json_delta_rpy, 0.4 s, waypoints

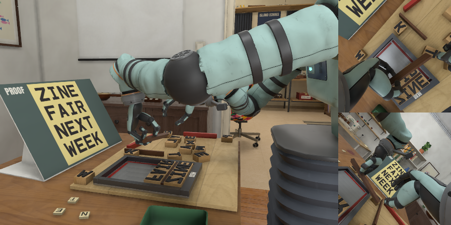R 476 -28 160, 56 6 -83, 82 8 56, 32, tips 13 17 104, 17 62 105, 3 62 106. L 499 70 115, -75 -6 -66, -66 -5 75, 7, tips 15 -25 90, 15 -51 92, 5 -38 53. Base. Camera 261 720 313, 28 -94 -17, -96 -29 0

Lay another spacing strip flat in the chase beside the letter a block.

{"right": {"position": {"x": -1.5, "y": 34.7, "z": 0.2}, "rotation": {"roll": 0.4, "pitch": -0.5, "yaw": 0.1}, "thumb": {"thumb_x": 0.1, "thumb_y": -0.2, "thumb_z": 0.0}, "index": {"index_x": 0.0, "index_y": 0.1, "index_z": 0.0}, "middle": {"middle_x": 0.2, "middle_y": 0.8, "middle_z": -0.6}}, "left": {"position": {"x": -6.4, "y": -7.3, "z": 6.2}, "rotation": {"roll": -0.5, "pitch": 6.3, "yaw": 1.1}, "grip": 0.00, "thumb": {"thumb_x": -0.3, "thumb_y": -3.5, "thumb_z": -1.7}, "index": {"index_x": 0.1, "index_y": 4.8, "index_z": -1.3}, "middle": {"middle_x": 0.0, "middle_y": 0.0, "middle_z": -0.1}}, "base": {"forward": 0.1, "left": 0.0, "turn_left": 0.0}}
